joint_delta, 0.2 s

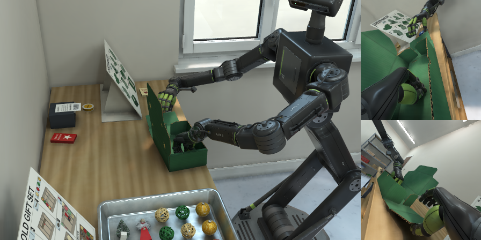R joints 32 38 -22 46 135 -78 -105, 535 -285 856, 32 69 -65, 27 59 76, 62, tips 15 8 125, 21 85 125, 4 86 125, -13 86 122, -28 88 110. L joints 70 28 -98 86 73 -31 0, 502 6 816, 3 -6 -100, -47 88 -6, 0, tips 13 -49 121, 21 -47 124, 3 -48 124, -13 -51 121, -28 -53 110. Torso joints 443. Base. Camera 805 1357 1791, -17 -85 -51, -98 19 2

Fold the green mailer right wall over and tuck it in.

R494506506542500520526499t500500500i500501500m500500500r500500500l500501500 L494498495492501501494500t507476486i498514492m502507497r500500500l500500500
